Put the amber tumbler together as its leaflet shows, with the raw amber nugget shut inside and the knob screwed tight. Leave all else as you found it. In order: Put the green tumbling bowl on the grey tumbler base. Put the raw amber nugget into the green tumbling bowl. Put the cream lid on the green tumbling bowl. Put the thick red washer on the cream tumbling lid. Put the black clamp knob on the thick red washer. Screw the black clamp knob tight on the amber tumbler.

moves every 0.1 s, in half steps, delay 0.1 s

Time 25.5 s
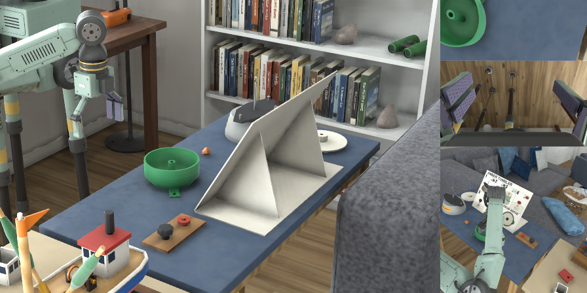C525 R429674654500600500446500416120e347650648

hold
B505500500
B518500500
B534500500
B544500501
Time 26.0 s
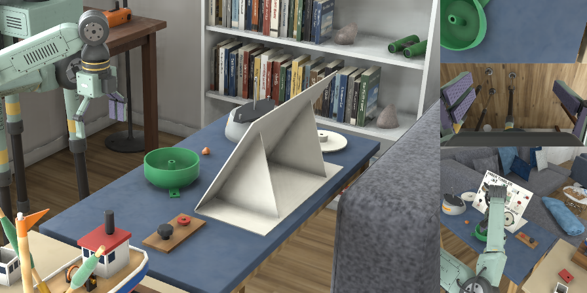C525 R435674650500600500447500416120e353650644

B543500501
B533500500
B516500500
hold
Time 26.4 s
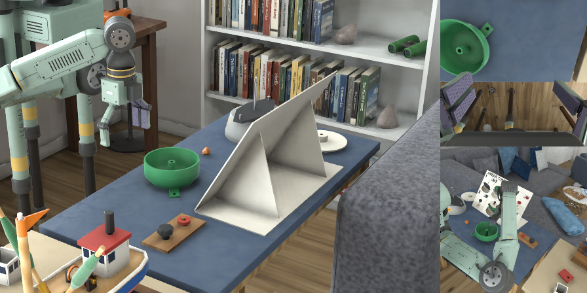C525 R448675642500600501447500415120e365650636

hold
hold
hold
hold
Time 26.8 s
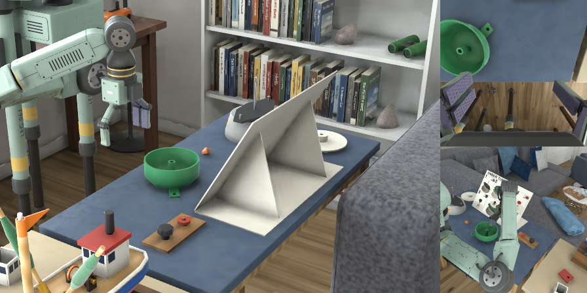C525 R447674643500600500447500415120e364650637

hold
R520502518500502500460e504462504
R540504538500504500460e515424507
R556506555500504500460e538430494
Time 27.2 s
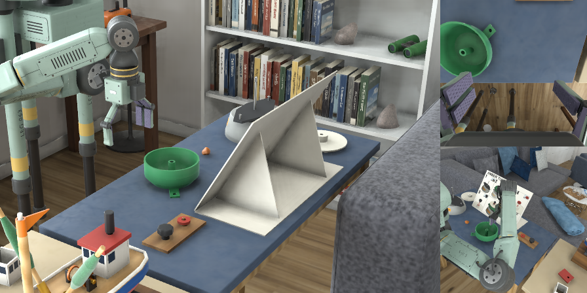C525 R451675647500600500446500416117e366642637

R565510566500504500460e560450480
R570520571500506500460e578462474
R570530573500506498460e582468476
R561542568502506498460
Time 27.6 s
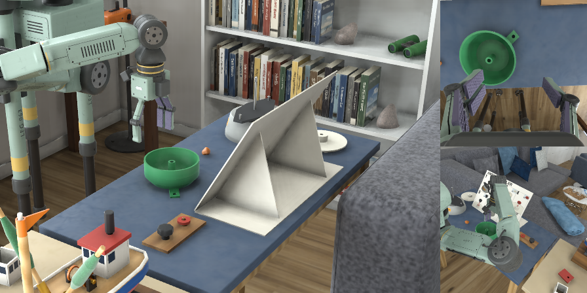C525 R465679661499600499442499418085e381633633

R552554557502506498461
R534554535
R518544514500502498500
R506524503
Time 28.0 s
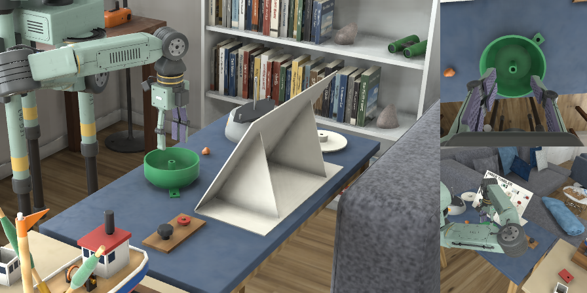C525 R473689669500600500440499420048e392633629

R502510502
hold
R500500500
R500502498
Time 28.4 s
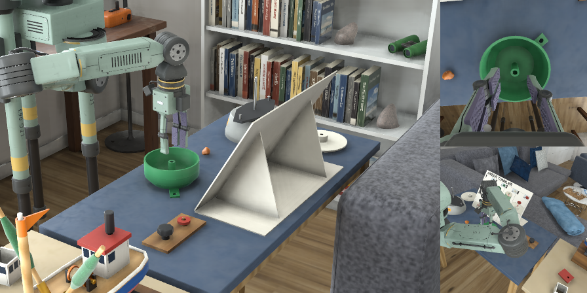C525 R473690669500600500440500420046e392633629

R498520498
R498540496
R500556496
R502562498
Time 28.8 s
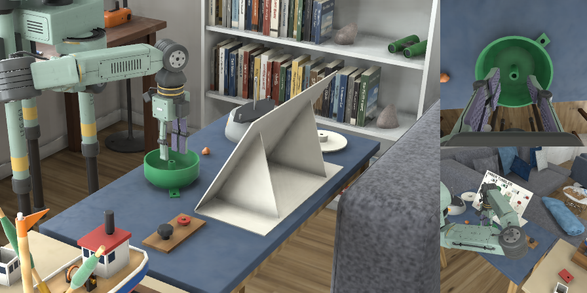C525 R473698668500600500440500420046e392637628

R502550500500500500500
R500534498
R500516498
R500504500
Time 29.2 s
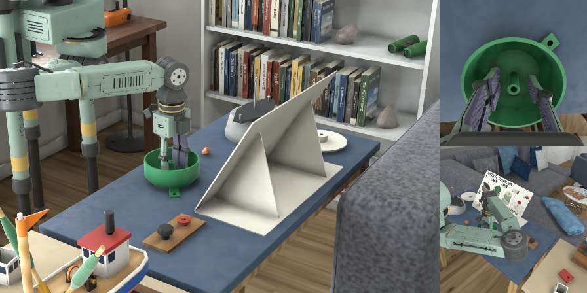C525 R473706668500600500440500420046e392640627

hold
hold
R500500500500500500460
R500500500500500500460
R500500500500500500460
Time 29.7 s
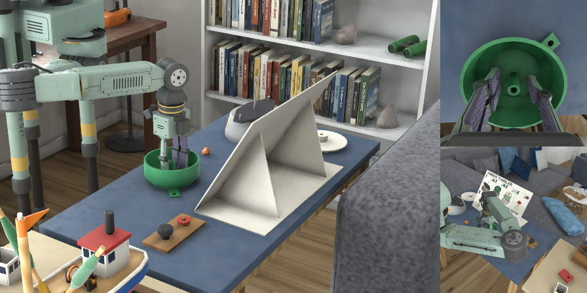C525 R473706668500600500440500420039e392640627

R500500500500500500461
hold
hold
hold
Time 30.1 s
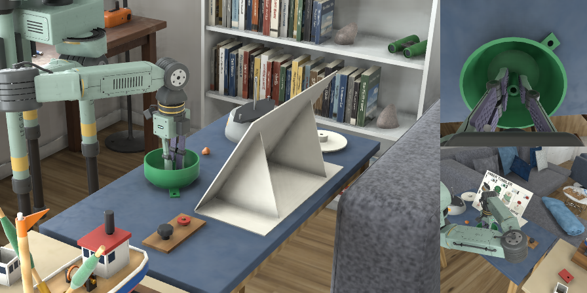C525 R473706668500600500440500420017e392640627

hold
R500496500
R500478500
R500458500
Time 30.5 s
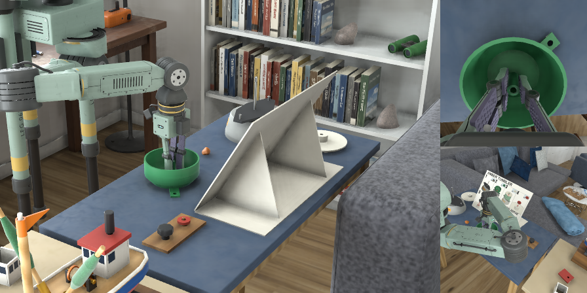C525 R473704668500600500440500420017e392640627

R500450500
R500456500
R500474500
hold
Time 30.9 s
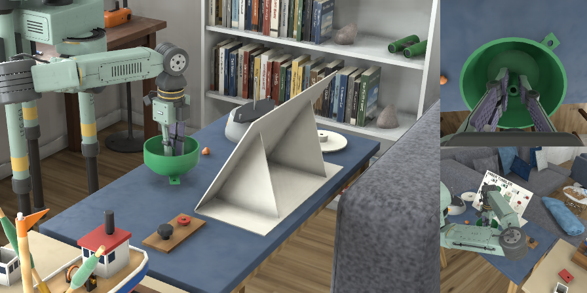C525 R473695668500600500440500420017e392636628

hold
hold
R505472508500502500500
R512442515500506500500e517462508
R525426532500508500500e537448510
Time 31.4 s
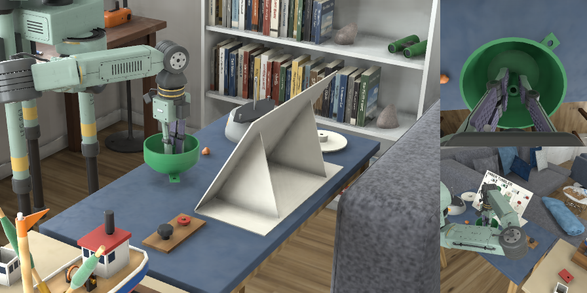C525 R473692669500600500439500421017e393632629

R537426548500508500500e561450508
R549428563500508500500e591470501
R553436569500506500500e599474504
R556444575502506500500e605478509
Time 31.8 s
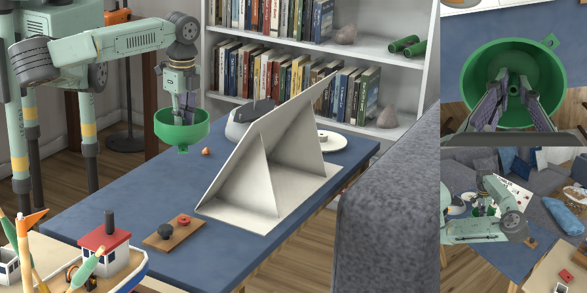C525 R482676680500600500434500425017e410624630

R554448577502508500500e604480517
R554450579502508500500e611490521
R554452579500508500500e608488529
R554456575500508500500e596478538
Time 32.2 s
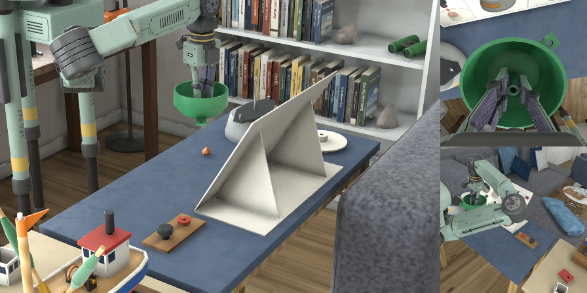C525 R493665696499600500430500428017e433621635

R552458571500508498500e595490541
R540468554500506498500e572498531
R526482536
R514490517
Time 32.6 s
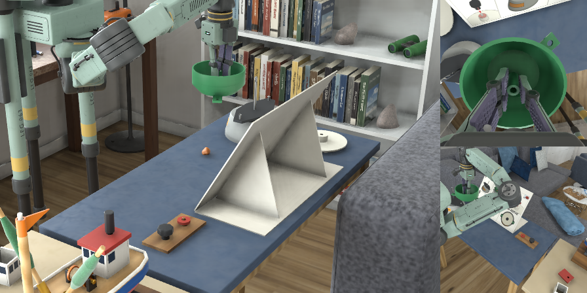C525 R503657709500600500427500432017e448618642

R507494509
R504498504
hold
hold
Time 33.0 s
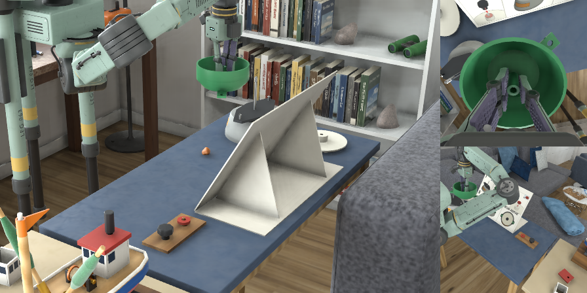C525 R505657711500600500427500432017e450618643

hold
R514498519500510500500
R530498541500520500500e545496530
R549500563500528500500e569500545
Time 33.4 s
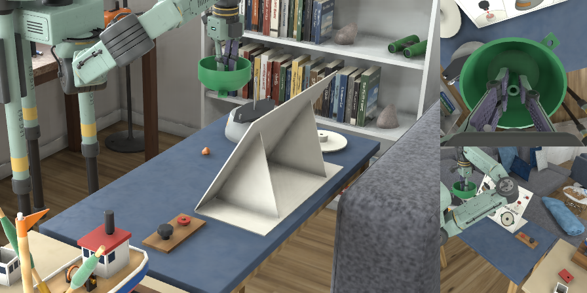C525 R508656715500600500422500437017e454617646

R558502572500532500500e580510554
R560502578500536498500e581510562
R556504579500536498500
R552506575500534498500e559498564
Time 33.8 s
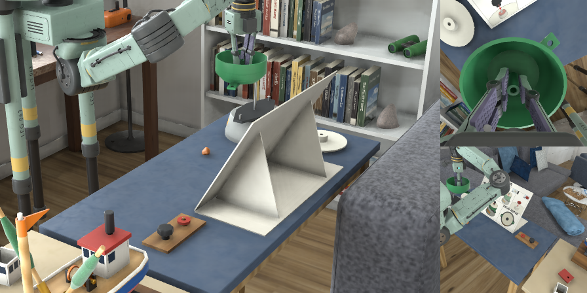C525 R520657731499600500409499458017e470618659

R547506568502530498500e556514557
R537510550502522498500e543518542
R523512532500516498500e525510528
R512508515500510498500
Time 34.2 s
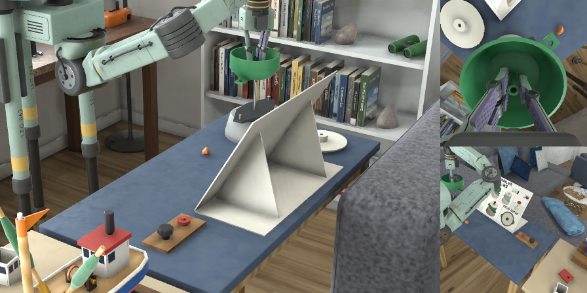C525 R528659742500600500403499475017e479620669

R504506504
R502506500502502500500
R502506498
R502506498
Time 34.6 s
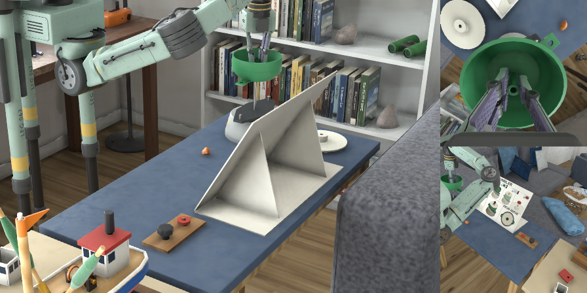C525 R528661742500600500403500477017e480621669

R500506498
R498504500
R496504502
hold
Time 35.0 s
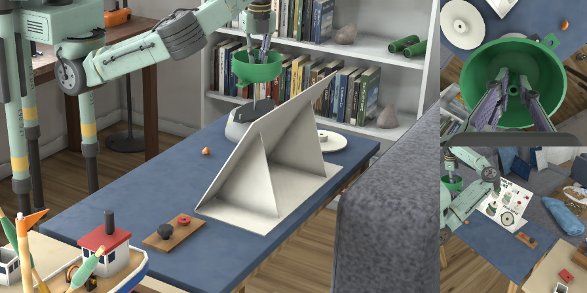C525 R528661742500600500403501477017e480621668

R496504498
R500504498
R502506500
R502506500
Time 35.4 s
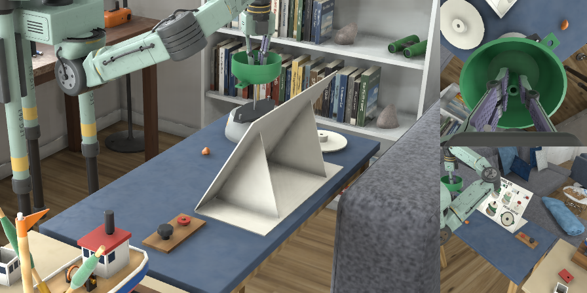C525 R528663742500600500403500477017e480621668

hold
hold
R500518500
R500540500
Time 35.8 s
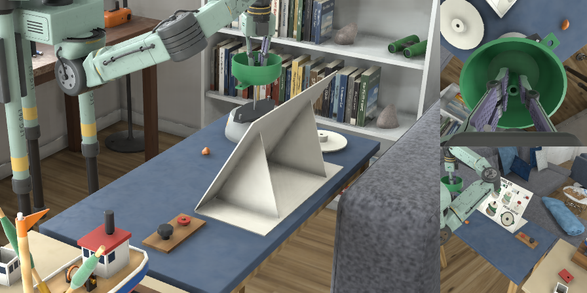C525 R528664742500600500403500477017e480622668

R498560500
R498572500
R500566500
R500552498
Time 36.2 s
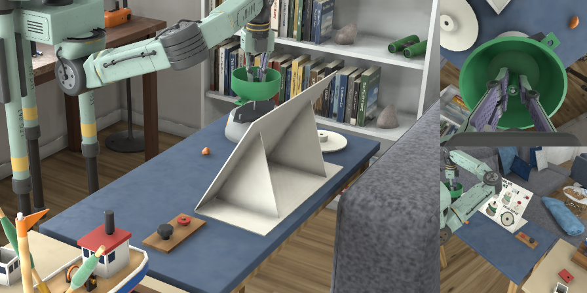C525 R528678743500600500403500477016e481628666

R500534498500498500500
R502516498
R502506498500500500500
R502504498500504500500
